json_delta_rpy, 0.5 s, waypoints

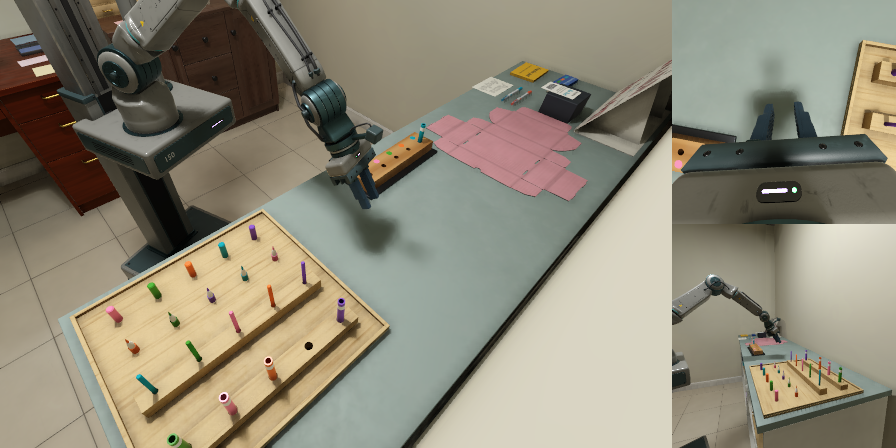R 756 -30 133, 51 -3 -86, -6 -100 0, 28. Camera 942 -566 657, -30 61 -73, 89 46 2

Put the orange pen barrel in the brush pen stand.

{"arm": {"position": {"x": -1.6, "y": -207.9, "z": 3.2}, "rotation": {"roll": -0.3, "pitch": -0.6, "yaw": -18.9}}}
